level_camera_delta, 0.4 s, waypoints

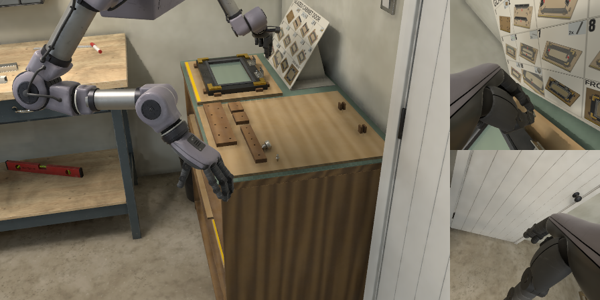R -74 670 974, -4 100 -9, 96 2 -29, 96, tips 15 -12 123, 26 105 124, 5 106 125, -16 106 122, -40 102 103. L 148 733 2023, 5 99 9, -27 10 -96, 0, tips 14 -38 125, 21 -54 126, 5 -43 68, -12 -41 60, -27 -39 55. Base. Camera 843, -2 51 86, 100 4 0

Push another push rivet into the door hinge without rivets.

R500500500500500500500t500500500i500500500 L448511580496464502501t503493498i499506498m500500501r500500500l500500500 B501500500
